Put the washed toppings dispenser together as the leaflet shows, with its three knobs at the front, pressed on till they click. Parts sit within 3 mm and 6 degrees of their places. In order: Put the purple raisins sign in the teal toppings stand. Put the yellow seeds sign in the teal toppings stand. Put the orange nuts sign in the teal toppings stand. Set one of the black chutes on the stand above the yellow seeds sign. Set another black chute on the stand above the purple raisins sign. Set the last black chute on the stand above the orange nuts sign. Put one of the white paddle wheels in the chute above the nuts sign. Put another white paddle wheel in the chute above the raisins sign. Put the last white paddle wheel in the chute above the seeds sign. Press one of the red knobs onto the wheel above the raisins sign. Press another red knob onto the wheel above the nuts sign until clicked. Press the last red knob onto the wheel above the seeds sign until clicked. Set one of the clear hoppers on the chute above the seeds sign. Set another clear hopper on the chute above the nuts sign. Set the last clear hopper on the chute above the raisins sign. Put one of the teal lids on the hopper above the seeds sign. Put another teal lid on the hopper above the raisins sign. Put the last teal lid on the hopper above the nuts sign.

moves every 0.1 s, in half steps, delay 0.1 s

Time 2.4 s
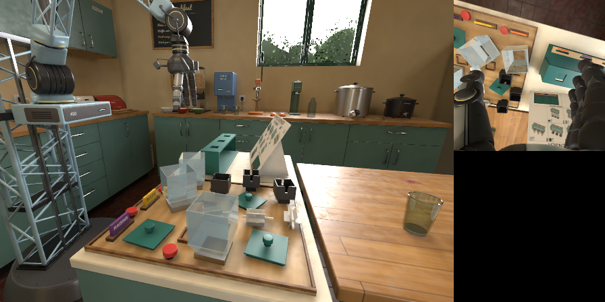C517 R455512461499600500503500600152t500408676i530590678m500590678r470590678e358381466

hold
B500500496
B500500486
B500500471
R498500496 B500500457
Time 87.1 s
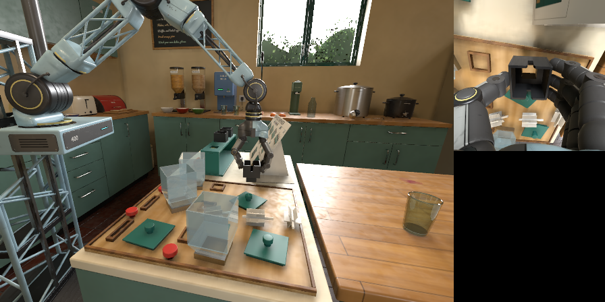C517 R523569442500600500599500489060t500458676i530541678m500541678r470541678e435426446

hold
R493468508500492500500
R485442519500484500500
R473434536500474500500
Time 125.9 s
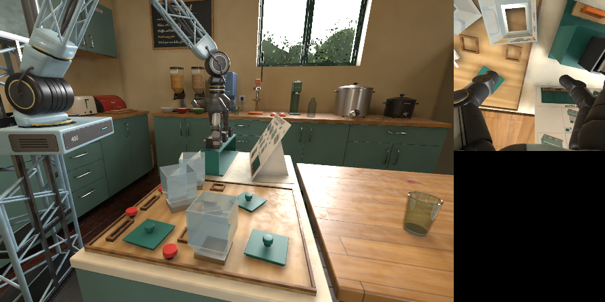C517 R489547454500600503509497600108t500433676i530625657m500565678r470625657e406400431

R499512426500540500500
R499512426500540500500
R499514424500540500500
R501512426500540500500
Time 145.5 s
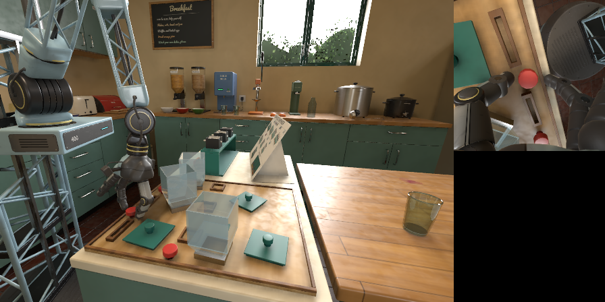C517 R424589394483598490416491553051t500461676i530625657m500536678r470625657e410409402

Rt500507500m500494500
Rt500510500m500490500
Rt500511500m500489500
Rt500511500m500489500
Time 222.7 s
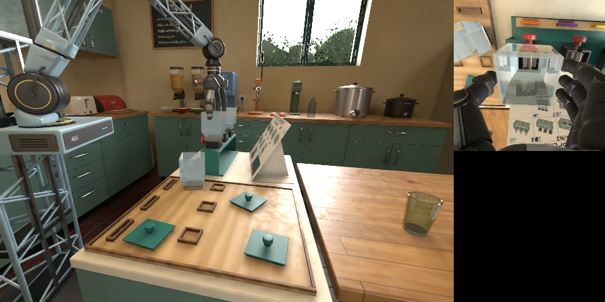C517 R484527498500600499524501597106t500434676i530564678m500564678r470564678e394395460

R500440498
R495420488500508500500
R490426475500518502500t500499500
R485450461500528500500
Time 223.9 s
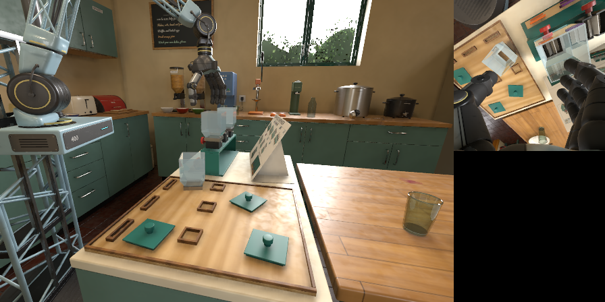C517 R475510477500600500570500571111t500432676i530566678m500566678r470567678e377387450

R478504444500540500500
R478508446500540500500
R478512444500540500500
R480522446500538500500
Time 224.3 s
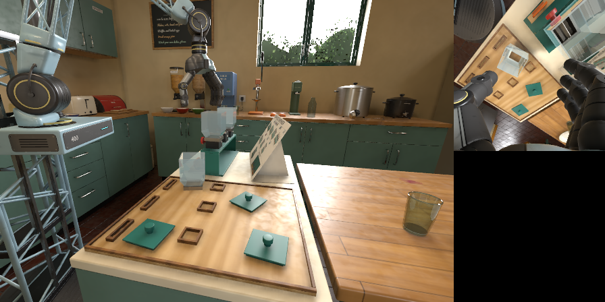C517 R471511466500600500587500549111t500432676i530566678m500566678r470567678e372385447

R480530446500538500500
R480546446500538500500
R480562448500536500500
R483578459500530500500
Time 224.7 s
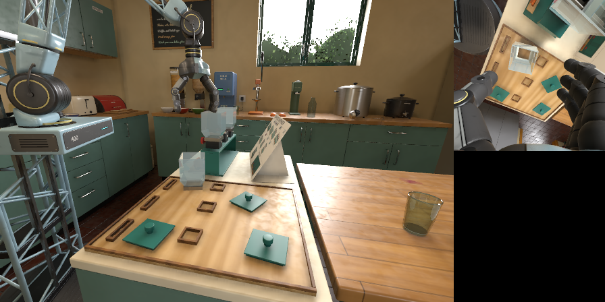C517 R467519454500600500598500520111t500432676i530566678m500566678r470567678e372385445

R490586473500520500500
R495588486500510500500
R499588492498504500500
R498586496e559524522
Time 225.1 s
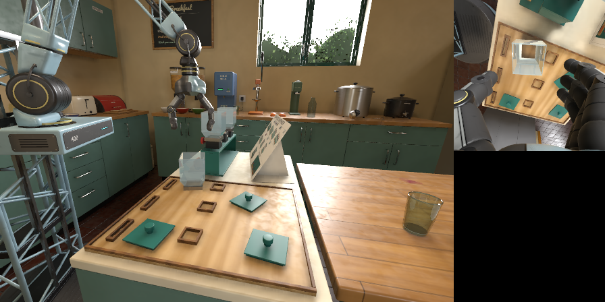C517 R465534449500600500600500508111t500432676i530566678m500566678r470567678e379387446

R500584500
R500576500500500498500
R498562500
R498536500
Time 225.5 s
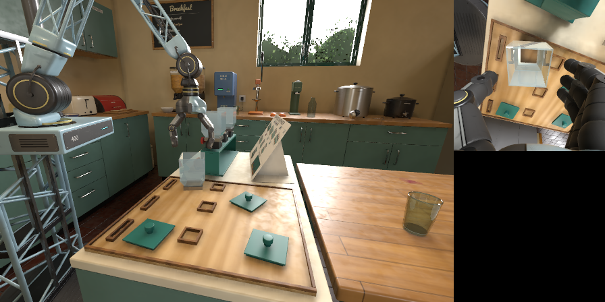C517 R465551448499600500600501507111t500432676i530566678m500566678r470567678e392392450

hold
R500500500
hold
hold
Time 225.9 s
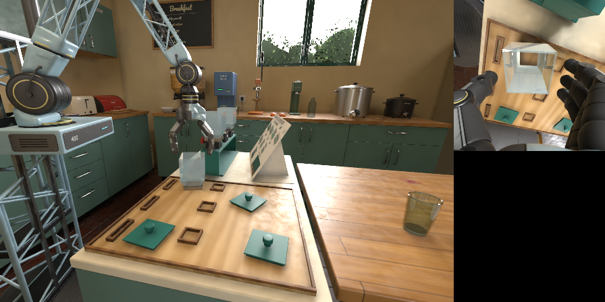C517 R464556448500600500600500507111t500432676i530566678m500566678r470567678e395394451

R498520500
R496538498
R498550498
R500542498
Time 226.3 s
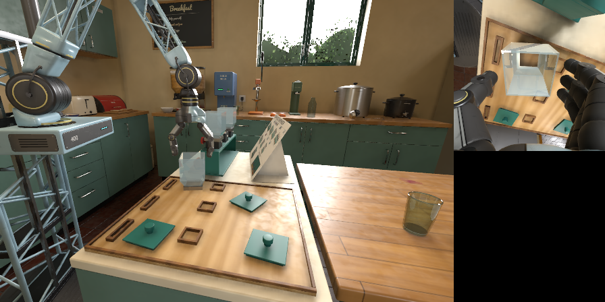C517 R464559448500600500600500507111t500432676i530566678m500566678r470567678e398395451

R500526498
hold
hold
hold
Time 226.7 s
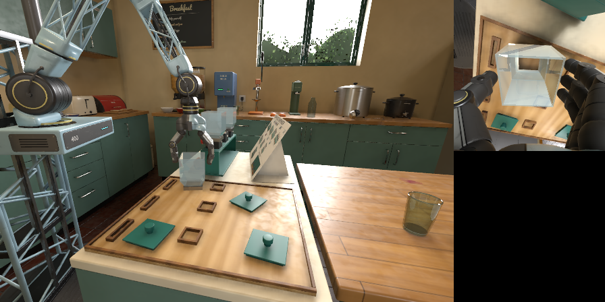C517 R464565448500600500600500507111t500432676i530566678m500566678r470567678e402398451

hold
Rt500502500i500498500m500498500r500498500
Rt500506500i500495500m500495500r500495500
Rt500509500i500491500m500491500r500491500
Rt500511500i500489500m500489500r500489500
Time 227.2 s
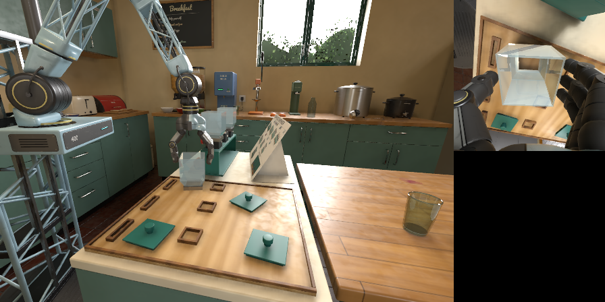C517 R464565448500600500600500507105t500435676i530563678m500563678r470564678e402398451

Ri500489500m500489500r500489500
Rt500506500i500495500m500495500r500495500
Rt500499500i500498500m500498500r500498500
R498500500t500511500i500494500m500494500r500494500
Rt500523499i500488500m500488500r500488500
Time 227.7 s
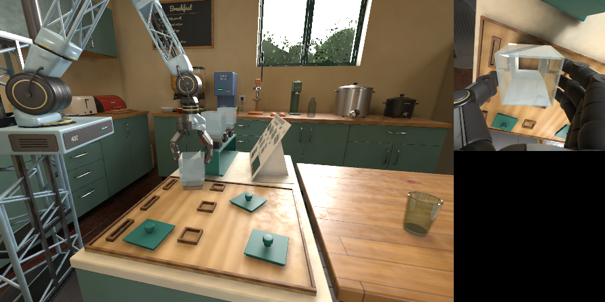C517 R464565448500600500600500507093t500439676i530555678m500555678r470555678e402398451

Rt500526498i500487499m500486499r500487499
Rt500529497i500482499m500482499r500482499
hold
R500496500
R500480500
R500460500
R500448500
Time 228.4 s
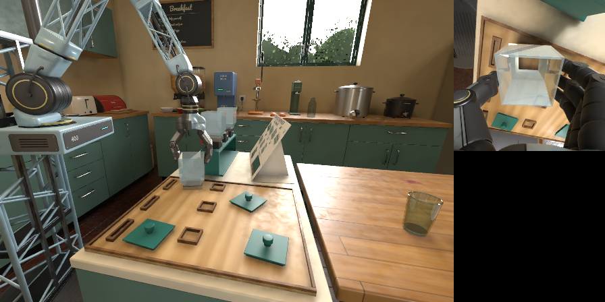C517 R464564448500600500600500507090t500441676i530554678m500554678r470554678e401397451

R500452500
R500470500
hold
hold
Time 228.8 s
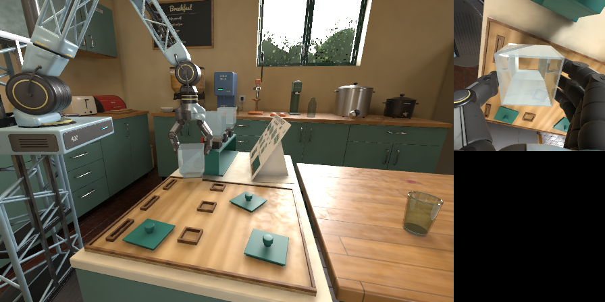C517 R464555448500600500600500507090t500441676i530554678m500554678r470554678e394394450

hold
hold
R500470500
R500438500
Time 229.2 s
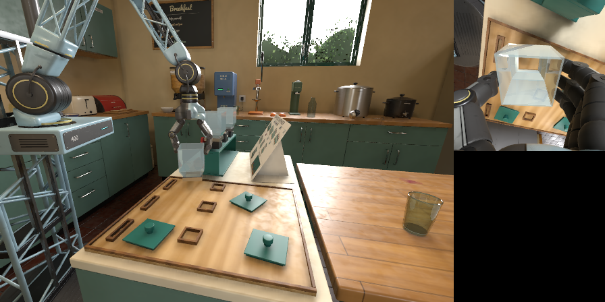C517 R464555448500600500600500507090t500441676i530554678m500554678r470554678e394394450

R500402500
R500388500
R502380500
R500380500
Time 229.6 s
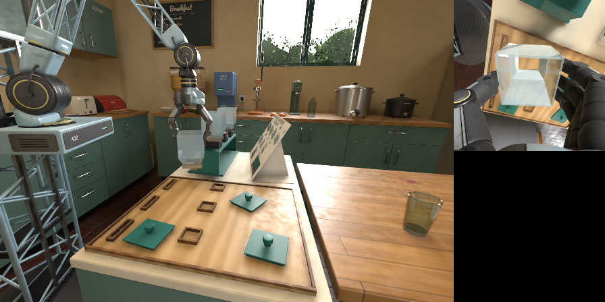C517 R464539448501600500600499507090t500441676i530554678m500554678r470554678e382388448

R500378500
R502378504
R505380514500502502500
R510386529500504502500
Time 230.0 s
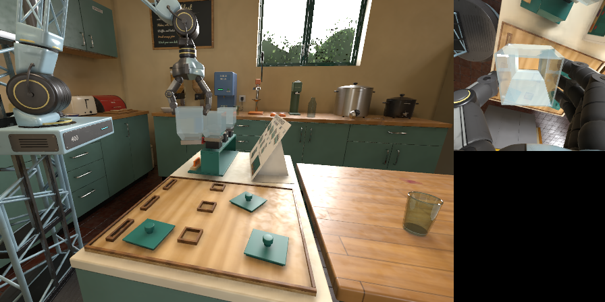C517 R464514448501600500600499507090t500441676i530554678m500554678r470554678e366383443

R518396551500506502500
R525410570500508500500
R532432590500510500500
R535452601500512500500
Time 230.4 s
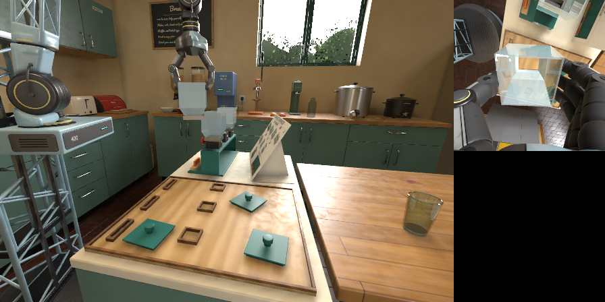C517 R467493457500600500600500504090t500441676i530554678m500554678r470554678e360382443

R538474611500512502500
R538486613500512500500
R538494615502512500500
R538494613502512500500
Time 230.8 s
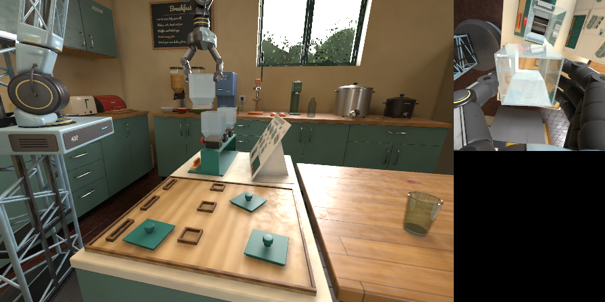C517 R475487479500600499600500495090t500441676i530554678m500554678r470554678e368384449

R540496613502512500500e550524556
R540498615500512498500
R536496615500512498500
R536500611500512498500
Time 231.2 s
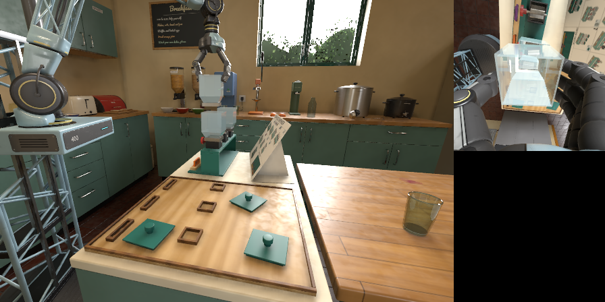C517 R482486502499600499599501486090t500441676i530554678m500554678r470554678e379389460

R537516607502512498500
R535540601502510498500
R525572576502508500500
R517598547
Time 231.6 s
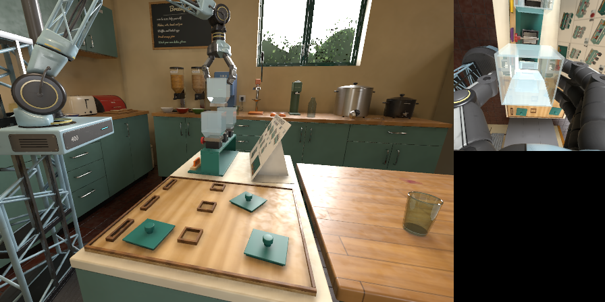C517 R490489524500600499598500478090t500441676i530554678m500554678r470554678e389396472

R509612519502502498500
R502614504
R498600498
R498580496
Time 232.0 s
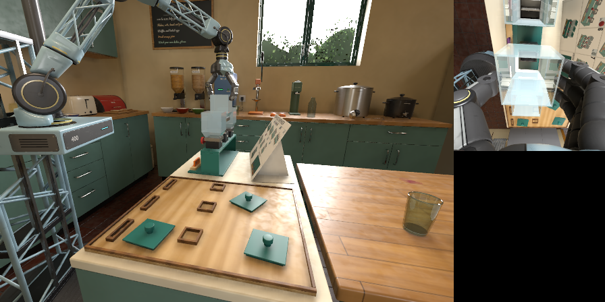C517 R492510530500600499597500476090t500441676i530554678m500554678r470554678e396402479

R500544496
R498516496500500500500
hold
hold
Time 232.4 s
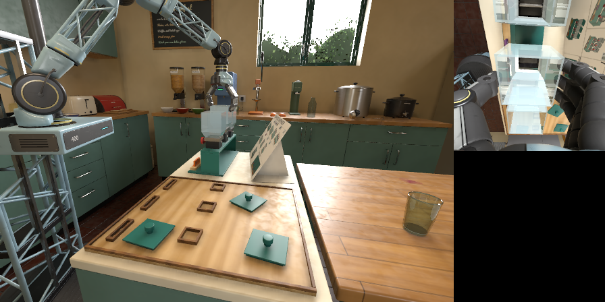C517 R492521530500600499597500476090t500441676i530554678m500554678r470554678e399404480

hold
R500502498
R502504500502500502500
R502508500
R502508498
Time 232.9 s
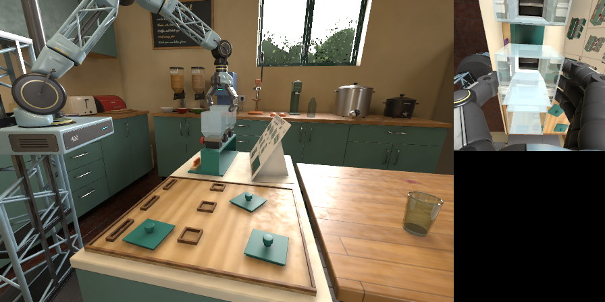C517 R492522530499600500597500476090t500441676i530554678m500554678r470554678e400405480

R498508500
R498508500
R500512500
R500512498
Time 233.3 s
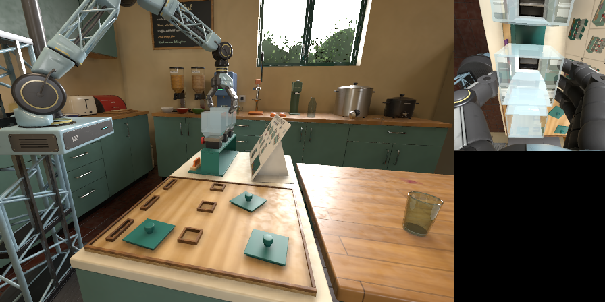C517 R492524530499600500597501476090t500441676i530554678m500554678r470554678e400405480

R500510498
R500508498
hold
hold
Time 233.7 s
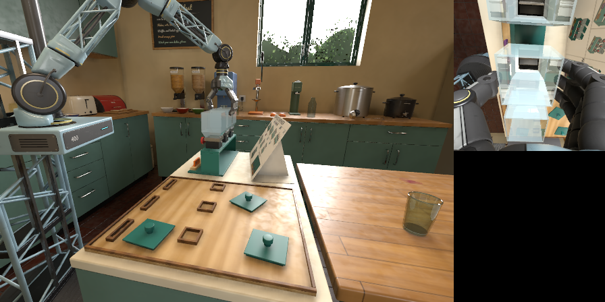C517 R492526530499600500597501476090t500441676i530554678m500554678r470554678e401406481

hold
R500500500t500515500i500491500m500491500r500491500
Rt500499500i500499500m500499500r500499500
Ri500501500m500501500r500501500
hold
Rt500501500i500501500m500501500r500501500
Rt500499500i500501500m500501500r500501500
Rt500496500i500506500m500506500r500506500
Rt500493500i500509500m500509500r500509500
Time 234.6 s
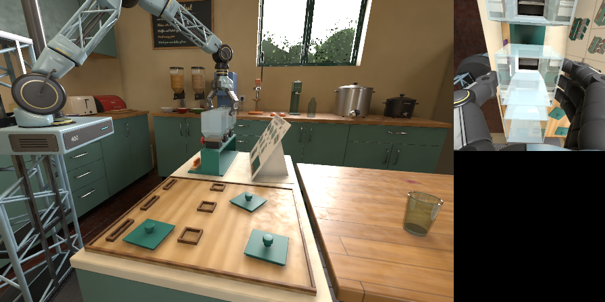C517 R492526530499600500597501476094t500438676i530556678m500556678r470556678e401406481

Ri500507500m500507500r500507500
Rt500498500
hold
Rt500501500
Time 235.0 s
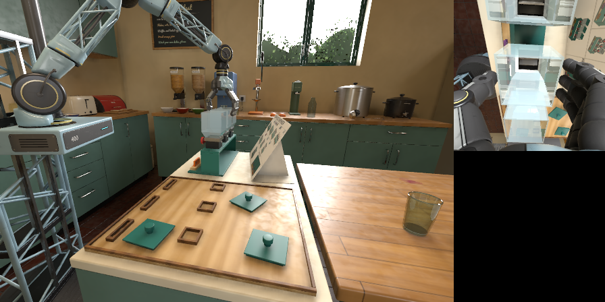C517 R492526530499600500597501476106t500434676i530564678m500564678r470564678e401406481

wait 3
R498484500
R498468500
R500460500
R500466498
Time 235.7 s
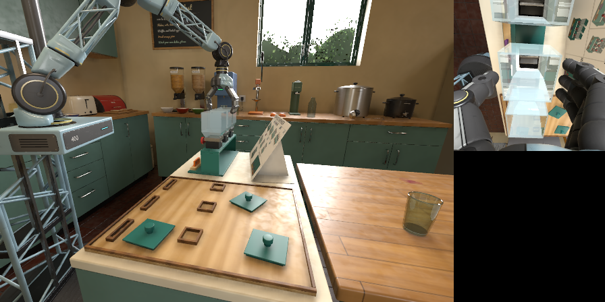C517 R492522530499600500597501476107t500434676i530564678m500564678r470564678e400405480

R500480500
R500492500
hold
hold
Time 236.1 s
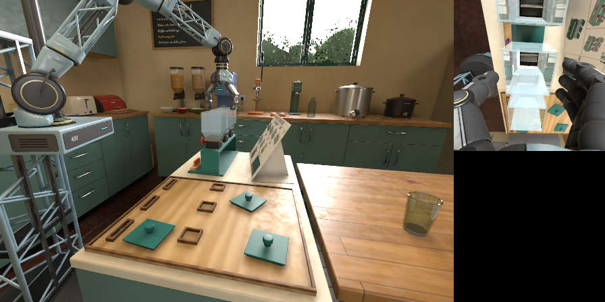C517 R492519530499600500597501476107t500434676i530564678m500564678r470564678e399404479

hold
Rt500499500i500504500m500502500r500504500
Rt500492502i500520499m500508501r500520499
Rt500486502i500537493m500517501r500537493
Rt500479500i500548484m500521500r500548484
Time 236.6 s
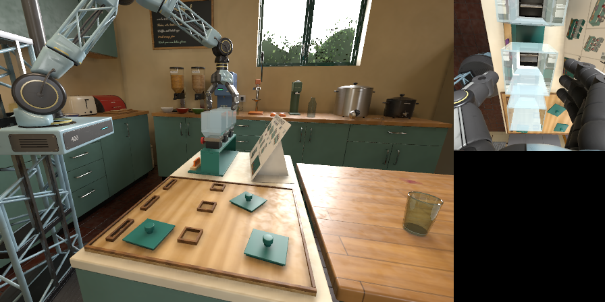C517 R492519530499600500597501476111t500432676i530570679m500566679r470570678e399404479

Rt500480499i500539482m500518499r500539482
Rt500486498i500525485r500525485
hold
Rt500499499
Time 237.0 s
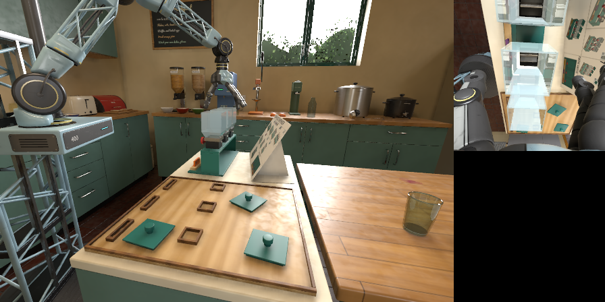C517 R492519530499600500597501476152t500409677i530621660m500590678r470621660e399404479

Ri500502498r500501499
R500482496500498500500t500503500i500502498m500496500
R503454488t500506500m500493500
R507440464500492500500t500509500m500491500
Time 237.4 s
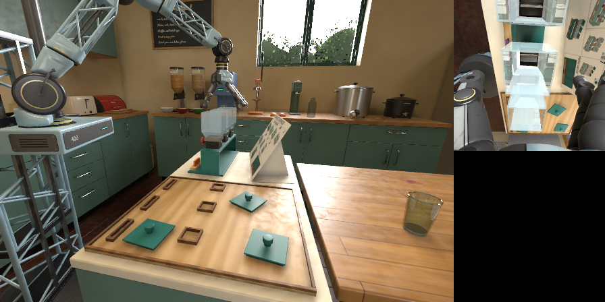C517 R492518530499600500597501476152t500409676i530623659m500589678r470623659e399404479

R513450431500482500500t500510500m500490500
R521476403500474500500t500510500m500490500
R526500392500472500500t500508499m500490499
R524514389500470500500t500507499m500490499
